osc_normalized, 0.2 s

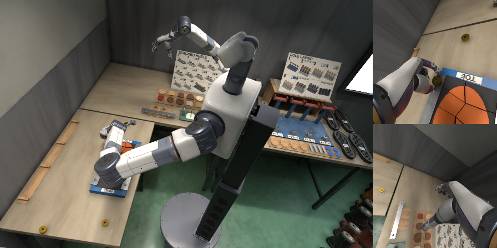R 538 -317 432, 0 0 -100, 100 0 0, 96, tips 15 -12 123, 21 106 124, 4 106 125, -13 107 122, -28 104 102. L 576 113 53, 0 -1 -100, -93 37 0, 9, tips -3 -30 124, 32 -63 125, 7 -45 70, -10 -42 63, -22 -41 56. Camera -39 786 1066, 22 -70 -68, -89 -43 16

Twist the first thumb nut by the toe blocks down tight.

[0.000, 0.000, 0.000, 0.000, 0.000, 0.000, -1.00, 0.000, 0.000, 0.000, 0.000, 0.000, 0.000, 0.000, 0.000, 0.000, 0.000, 0.000, 0.000, 0.000, 0.000, 0.000, 0.000, 0.000, 0.000, 0.000, 0.000, 0.000, 0.57, 0.070, 0.035, 0.000, -0.071, -0.032, 0.000, 0.000, 0.000, 0.000, 0.000, 0.000, 0.000, 0.000, 0.000, 0.000]
